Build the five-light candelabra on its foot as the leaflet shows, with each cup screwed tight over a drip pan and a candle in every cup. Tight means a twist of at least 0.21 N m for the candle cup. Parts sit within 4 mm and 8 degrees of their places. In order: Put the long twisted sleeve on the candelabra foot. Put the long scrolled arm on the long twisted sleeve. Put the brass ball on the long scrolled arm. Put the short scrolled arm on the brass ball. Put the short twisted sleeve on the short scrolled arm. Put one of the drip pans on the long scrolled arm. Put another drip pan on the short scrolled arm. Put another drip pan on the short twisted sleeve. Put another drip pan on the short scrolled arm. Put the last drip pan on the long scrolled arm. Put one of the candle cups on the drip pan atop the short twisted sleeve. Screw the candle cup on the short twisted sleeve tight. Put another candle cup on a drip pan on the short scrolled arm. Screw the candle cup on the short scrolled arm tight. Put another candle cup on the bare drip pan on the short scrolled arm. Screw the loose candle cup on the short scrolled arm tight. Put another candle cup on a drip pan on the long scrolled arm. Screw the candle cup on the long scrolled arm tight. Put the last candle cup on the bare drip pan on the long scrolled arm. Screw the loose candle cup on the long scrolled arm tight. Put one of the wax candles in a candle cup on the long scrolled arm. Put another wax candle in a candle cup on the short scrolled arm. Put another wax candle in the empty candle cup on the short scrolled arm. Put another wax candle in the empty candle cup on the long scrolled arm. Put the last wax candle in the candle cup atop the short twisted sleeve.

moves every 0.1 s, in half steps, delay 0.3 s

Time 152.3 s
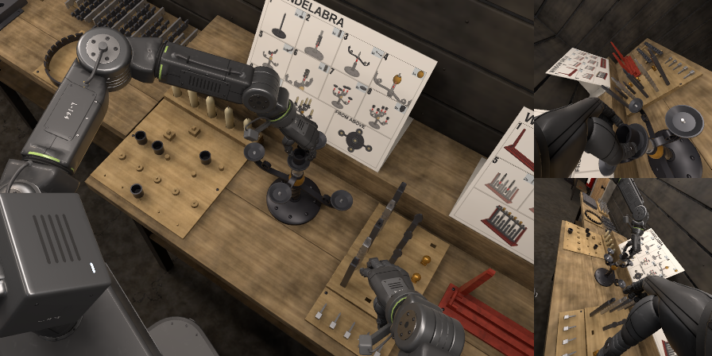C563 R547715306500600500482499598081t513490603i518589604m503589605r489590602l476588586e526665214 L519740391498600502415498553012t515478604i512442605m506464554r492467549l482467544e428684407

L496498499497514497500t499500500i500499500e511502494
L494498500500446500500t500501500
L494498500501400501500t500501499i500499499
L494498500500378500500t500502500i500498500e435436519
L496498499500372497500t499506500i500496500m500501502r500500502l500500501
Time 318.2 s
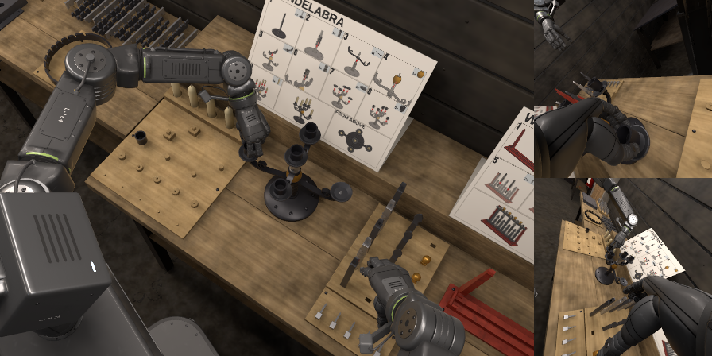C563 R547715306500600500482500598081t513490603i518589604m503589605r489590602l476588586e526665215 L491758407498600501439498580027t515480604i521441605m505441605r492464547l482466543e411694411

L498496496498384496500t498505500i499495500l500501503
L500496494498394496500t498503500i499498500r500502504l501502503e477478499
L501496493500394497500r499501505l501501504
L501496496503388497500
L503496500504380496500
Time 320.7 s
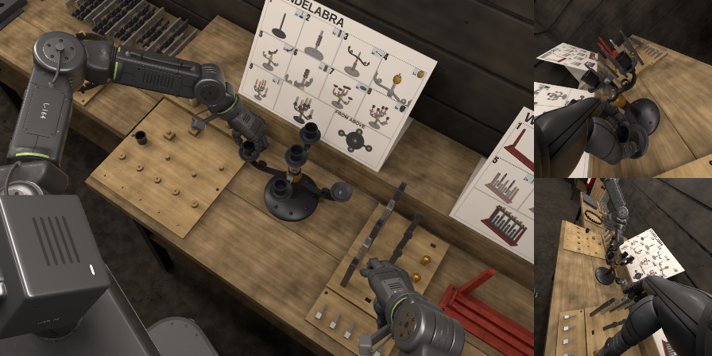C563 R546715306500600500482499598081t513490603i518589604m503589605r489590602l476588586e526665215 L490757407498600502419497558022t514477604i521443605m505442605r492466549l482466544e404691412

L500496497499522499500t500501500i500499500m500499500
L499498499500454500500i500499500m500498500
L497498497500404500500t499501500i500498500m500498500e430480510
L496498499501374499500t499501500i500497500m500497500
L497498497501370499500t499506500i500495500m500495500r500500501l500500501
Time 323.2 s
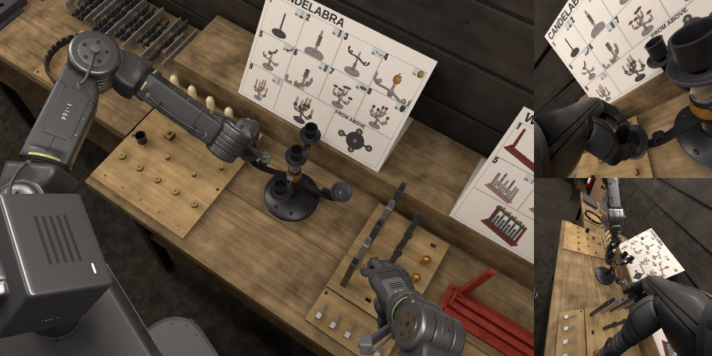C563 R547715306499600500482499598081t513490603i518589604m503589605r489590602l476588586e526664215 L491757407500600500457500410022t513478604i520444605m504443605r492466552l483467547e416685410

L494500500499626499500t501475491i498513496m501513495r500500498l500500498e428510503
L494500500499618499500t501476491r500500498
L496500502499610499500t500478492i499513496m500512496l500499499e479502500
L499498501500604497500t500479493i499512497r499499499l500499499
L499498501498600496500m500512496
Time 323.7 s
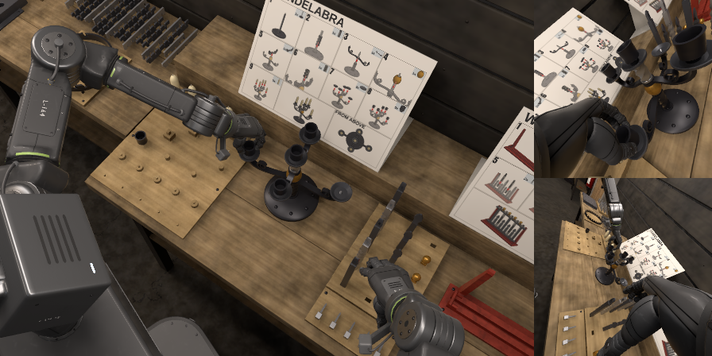C563 R547715306500600500482500598081t513490603i518589604m503589605r489590602l476588586e526665215 L490757407498600500402498481022t513477604i520443605m505443605r492466549l482467544e400684411

L499498501497610497500t500480493l500499499
L499500501496624499500m500511496r500499499
L500500500496634499500t500482494i498511496
L499500499494632498500t500486496i498509497m500509497e599534491
L499498499494594498500t500494499i499503499m500503499
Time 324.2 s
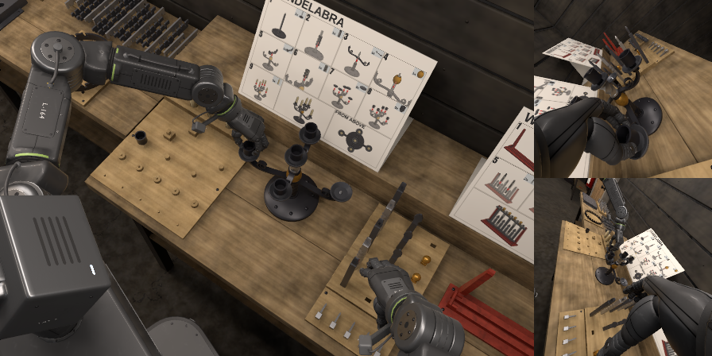C563 R546715306500600500482499598081t513490603i518589604m503589605r489590602l476588586e526665215 L490757407498600502421497561022t514478604i521443606m505443605r491465547l482465543e403691412

L499498499497542497500t500501500i500499500m501500500r500501501
L499498499500472500500i500499500m500499500
L499500499501416501500t499501500i500498500m500498500
Re503500503 L497500500501382501500t499501500i500498500m500497500e420470506
L496498499501370499500t500505500i500495500m500495500l500501501
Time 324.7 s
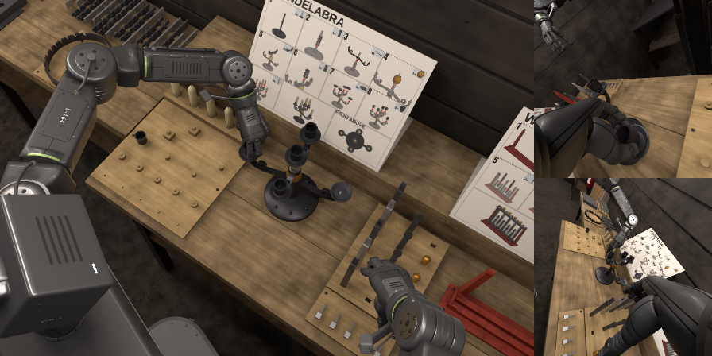C563 R547715306500600500482500598081t513490603i518589604m503589605r489590602l476588586e526665215 L491757407499600500448499585026t514480604i521442605m505441606r492466548l482465543e413695411

L497496497501376496500t499505500i500495500m500495500r500500503l500501503
L500496494500390494500i499496500m500498500
L501496493498398496500i499499500r500500505l501501505e480486498
L501498493498394496500i499501500e492518501
L500496497501384496500i500501500r500500504l500501503
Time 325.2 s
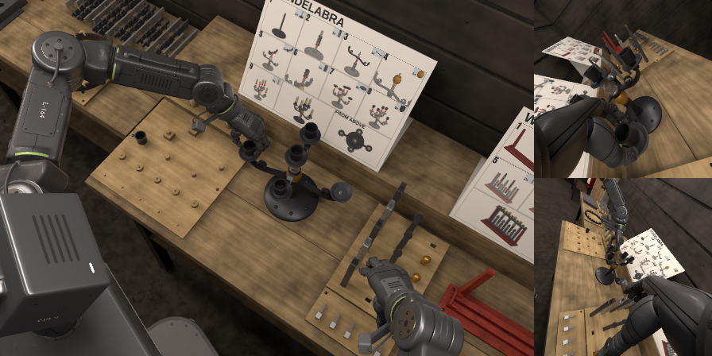C563 R546715306500600500482500598081t513490603i518589604m503589605r489590602l476588586e526665215 L490758408498600501402498519037t513485604i521435605m505436606r492466550l482466545e399686411

L501494501504374496500r500500502
L501494501504368496500t500498500i500502500m500503500l500500501
L501496501503364497500t500495500i500505500m500506500e592504496
L501498499503368500500i500505500e613478488
L500498497503406500500t500496500i500505500m500506500e597460484
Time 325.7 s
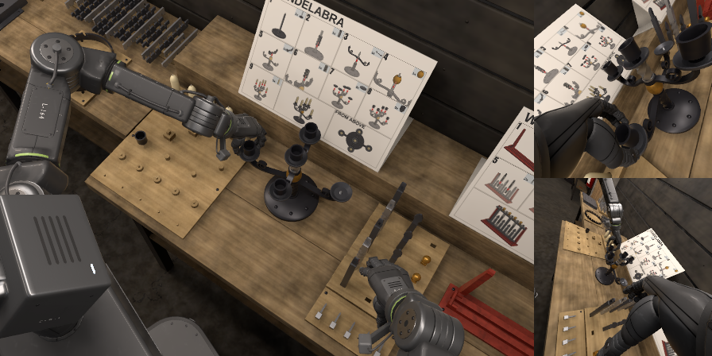C563 R546715306500600500482500598081t513490603i518589604m503589605r489590602l476588586e526666215 L490758407499600499422499437036t513485604i520436605m505437606r492466555l482467550e402690412

L499498499504456501500t500496500i500505500
L496496499503524503500t500496500i500504500m500501499e496476499
L496498499500582503500t501490498i499504499m500506498
L494498500499620501500t502479493i499509497m500512495r500500498l500500498e414490509
L494500500500634500500t502472489i498514495m499516493l501500498
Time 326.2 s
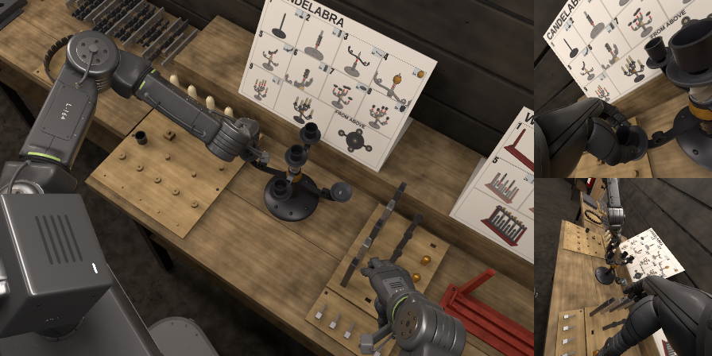C563 R547716306499600500482500598081t513490603i518589604m503589605r489590602l476588586e526665215 L491757407500600500461500408025t513480605i520443606m505442606r492466555l482467550e416685410

L494498500499630499500t501472489r500500497l501500498e425512503
L496498499499620499500t501474489l501500498
L496498502500612497500t500475490r500500498
L497498503500604497500t500477491i498513496m501514494r500500498l500500498
L499498504500600497500t499478492m501514495r500500498l500500498
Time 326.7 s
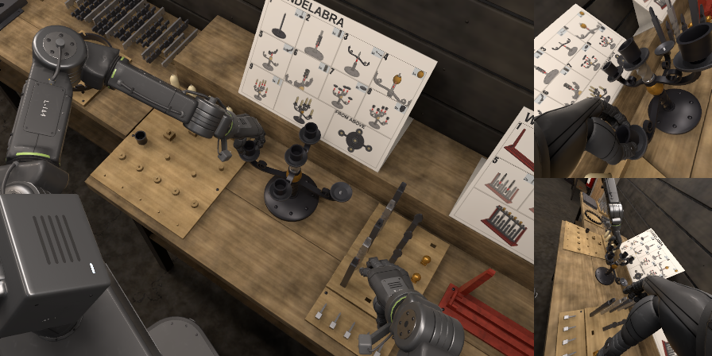C563 R547715306500600500482499598081t513490603i518589604m503589605r489590602l476588586e526665215 L490758407498600500405498470021t514477604i520444605m504443605r492466552l483467547e400685411

L499498504499606499500t499479492i499512496m501513495r500500498
L499498501497620497500r500500498l500499498
L499498501494632498500t498480493i498511496m500512495r500499498
L500498500494638498500t498482494i498510497m499512496e599538491
L499498499496608496500t499491498i499505499m500506498
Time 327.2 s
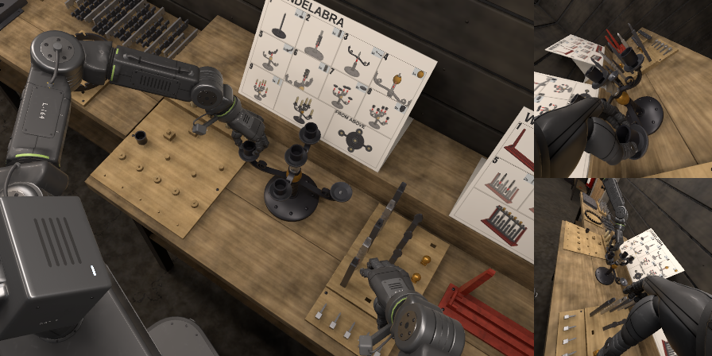C563 R547715306500600501482499598081t513490603i518589604m503589605r489590602l476588586e526665215 L490758407498600502412497548022t515478604i521444605m506443605r492466549l482467545e402690412

Lt500501500i501500500m500501500r500501501l500501501
L499498499499492499500i500499500m500499500
L499498499500430500500t500501500i500499500m500498500
L497498500501388501500t500501500i500498500m500498500e421476510
L496498499500370500500t500503500i500497500m500497500
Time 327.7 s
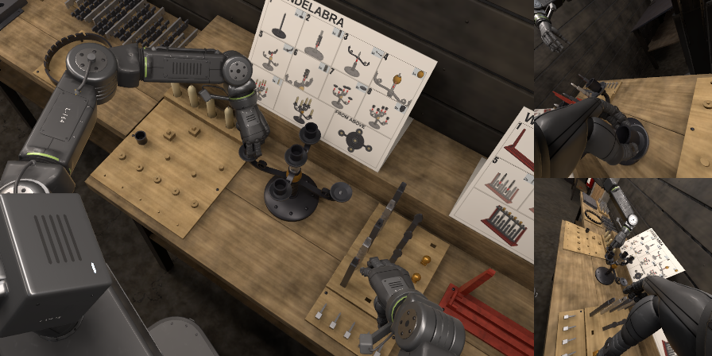C563 R547715306499600500482500598081t513490603i518589604m503589605r489590602l476588586e526665215 L491758407500600500457500590025t515480604i521442605m505442606r492466549l482467544e414695411

L497496497500374497500t499505500i499494500m500495500r500500503l500500501e443450501
L498496496498386496500i499495500
L500496494498396496500t498503500i499497500m500499500l500500503e477476499
L500498494500398497500i500501500r500500502l500500503
L501496496501394496500t499500500
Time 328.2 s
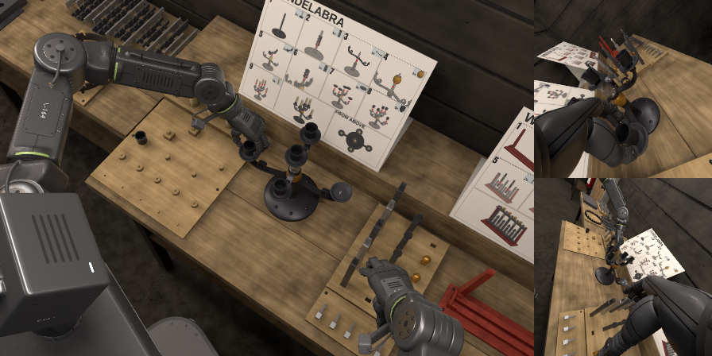C563 R546715306500600500482500598081t513490603i518589604m503589605r489590602l476588586e526665215 L490758408498600501403498524036t514484604i520436605m505436606r492467551l482467545e400687412

L501494499503384497500i500501500r500500502
L501494501504374496500l500500501
L501496501503366497500t500495500i500505500m500506499r500499502l500500502e583510496
L503498500504364498500e611484489
L501498499504384498500t500496500i500505500m500506500e608466484
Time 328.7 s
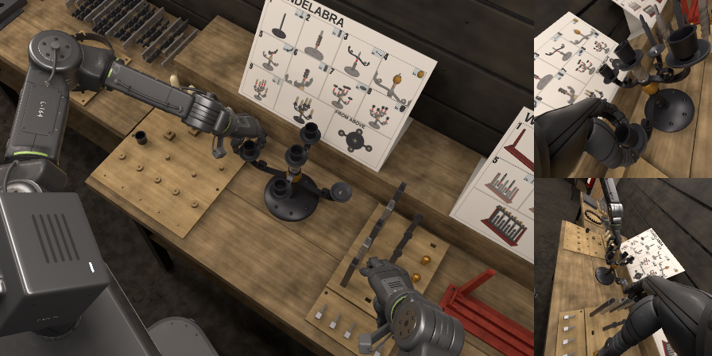C563 R546715306500600500482500598081t513490603i518589604m503589605r489590602l476588586e526665215 L490758407498600499417498445036t513485604i520436605m505436606r492467554l482467548e401689412

L499496499504426501500t500496500i500505500
Lt500496500m500499500
Lt501490498i499504499m500505498r500500499l501500499
Lt502480493i498509497m499511495r499500497l501500498
Lt502482494
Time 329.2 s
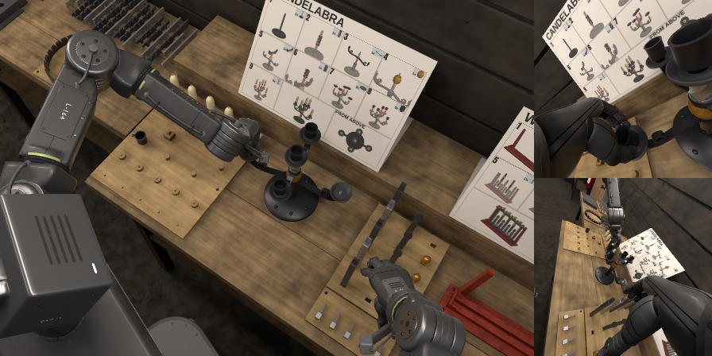C563 R547715306499600500482500598081t513490603i518589604m503589605r489590602l476588586e526665215 L491757407501600500474500403026t512480605i520443606m505441606r492466555l482467550e418685409

L497498500500520500500t502476491i498512496m499513495r500500498l500500498e492488501
L496498502500564500500t502473489i498514495m500514494r500500498l501500498
L494498500500606500500t502471488m500514494r500500498
L494498500500628500500r500500498l500500498
L494498500500632500500r500500498l500500498e411512507
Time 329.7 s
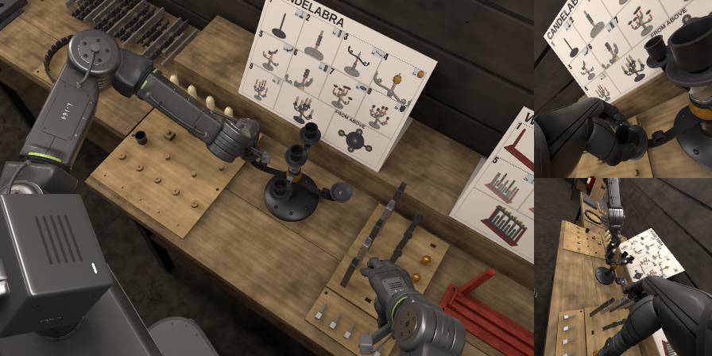C563 R547715306499600500482499598081t513490603i518589604m503589605r489590602l476588586e526665215 L491758407500600500462500407022t513478604i520444605m504443605r492466552l482467547e416684410

L494498500499626499500t501474489r500500498
L494498500499618499500
L496498502500608497500t501475491m501514495r500499498l500499499
L497498503500600497500
L500498503500598497500
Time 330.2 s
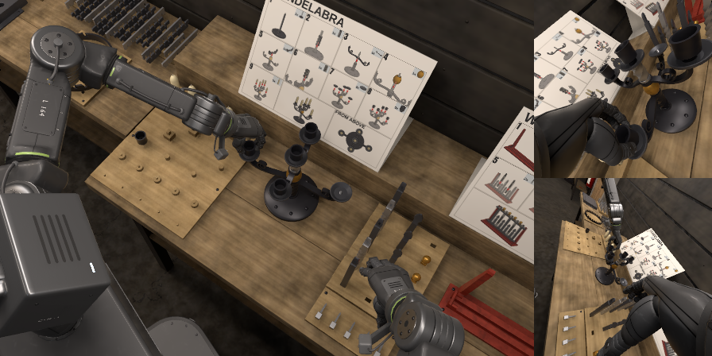C563 R547715306499600500482500598081t513490603i518589604m503589605r489590602l476588586e526665215 L490758407498600500401498485022t513477604i520443605m504442605r492466549l482467545e400684411

L499498501499608499500
L499498501497624497500t501475490r500499499l500499499
L500498500494634498500t500476491i498513496
L500498500494630498500t500482494i498510497m500511496e594536490
L499498499496590496500t500494498i499503499m500504499l500501500
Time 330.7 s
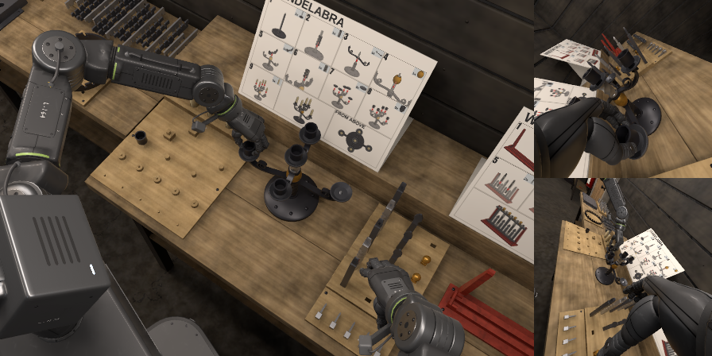C563 R546715306500600500482499598081t513490603i518589604m503589605r489590602l476588586e526665215 L490758407498600502416497554022t514477604i520443605m505442605r492465548l482466544e403690412

L499498499497536497500t500501500i500499500m500499500r500501501l500501501
L499498499500466500500i500499500
L497498500501412501500t499501500i500498500m500498500e437482508
L497498500501380501500t499501500i500498500m500498500
L497498500501370499500t500506500i500495500m500495500r500500501l501500501e429452501
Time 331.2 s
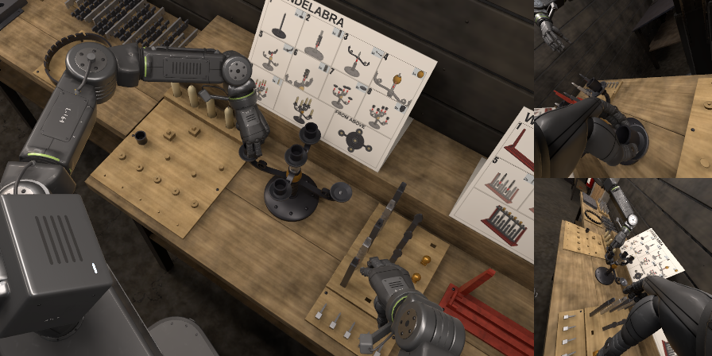C563 R547715306500600500482500598081t513490603i518589604m503589605r489590602l476588586e526665215 L491758407499600500447499584026t514480604i520441605m505441605r492465548l482466544e413695411

L497498497500378497500i500495500m500495500r500501502l501501502
L498496496500392494500t500504500i500495500m500497500r500501505l501502503e471452496
L498496493498402496500t499501500i500499500m500501500l500501504e480484498
L498498493498398496500i500501500m500501500e485524502
L500498497500390497500i500502500r500500502l500499502
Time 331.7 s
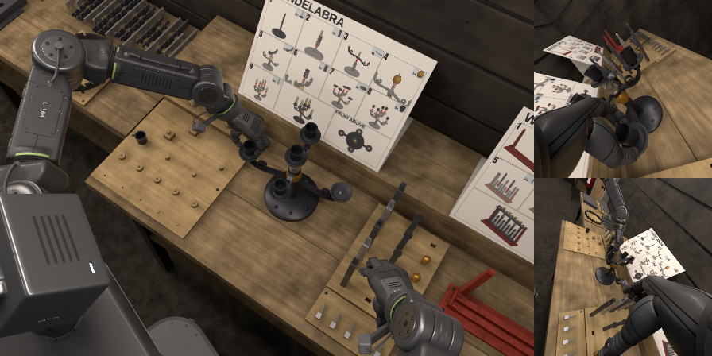C563 R546715306500600500482500598081t513490603i518589604m503589605r489590602l476588586e526665215 L490758408498600501402498518038t513485604i520435605m505435605r492466551l482467546e400685411

L501496501503378497500l500500501
L503496503504370496500t500499500m500502500r500500502l500500501e565518499
L503496500504364498500t500495500i500505500m500505500e596498494
L501496499504366498500i500506500m500505500e617470486
L500494500504400501500t500496500m500505500e601456483
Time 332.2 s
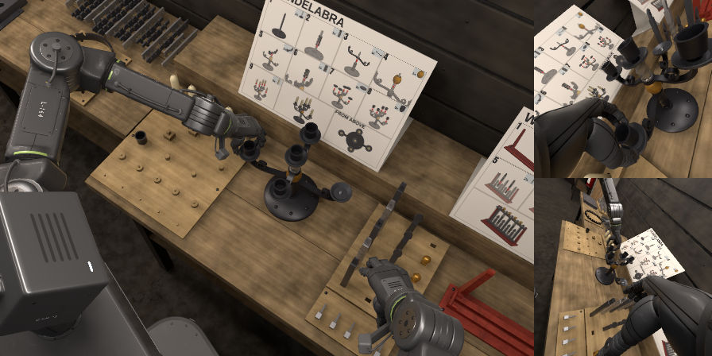C563 R546715306500600500482500598081t513490603i518589604m503589605r489590602l476588586e526665215 L490758407499600498421498439036t513485604i520436605m505437605r492467555l482467549e402690412

L497496500504450501500t500496500i500504500m500505500
L496498502503518503500i500504500m500500499e499480499
L494498500501578501500i499501500m500502499
L494500500500616500500t502485496i499506498m500508497r500499498l500500499
L494500500500632500500t502474490i498512496m499514495r500500497l501500498e407514508
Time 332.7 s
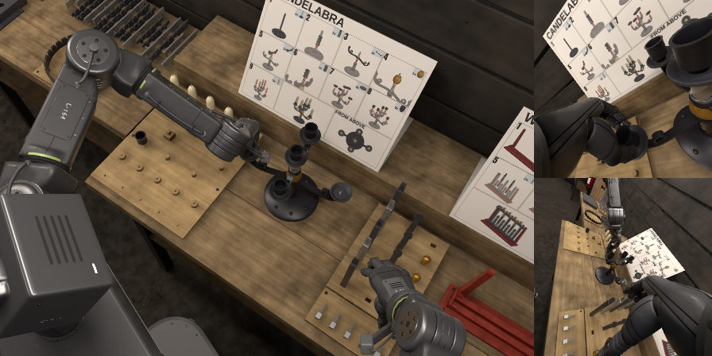C563 R547715306499600500482499598081t513490603i518589604m503589605r489590602l476588586e526665215 L491758407500600500462500407026t513480605i520443605m505441605r492467556l482467550e417684410

L494500500500630500500t502470488i498515495m499515494
L497500500499620499500i498517495m499517494r500500498l501500498
L497498500499610499500r500500498l500500498
L499498501500602497500r500500498l500500498e492504501
L497498503500596497500t500474489i498515495m501516494r500500498l500500498
